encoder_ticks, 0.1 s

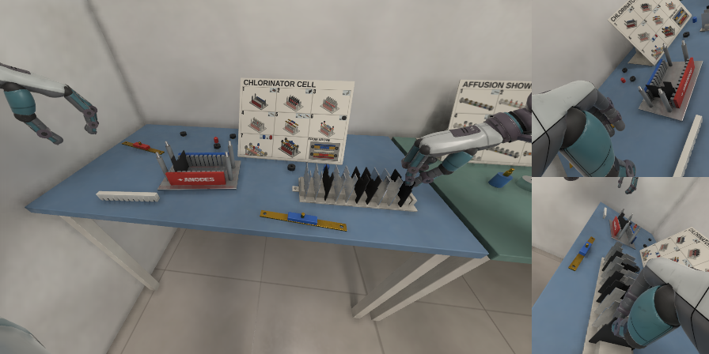R joints 126 57 -84 95 126 -70 -58, 735 -207 102, 0 12 -99, -2 99 12, 0, tips 21 50 152, 25 65 154, 9 55 85. L joints 21 65 62 110 88 -103 -12, 470 661 206, 0 0 -100, -97 26 0, 50, tips 22 -23 153, 30 -93 154, 6 -93 154. Torso joints 280. Camera 257 31 418, 71 28 -65, 37 -93 0
3478,2692,1088,3127,3486,1257,1390,0,21,50,152,25,65,154,9,55,85,2292,2792,2758,3297,3046,871,1908,50,22,-23,153,30,-93,154,6,-93,154,280

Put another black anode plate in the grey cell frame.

3479,2692,1089,3127,3486,1257,1390,0,26,79,139,31,36,139,9,55,82,2292,2792,2758,3297,3046,871,1908,50,22,-22,153,30,-92,155,6,-93,154,280
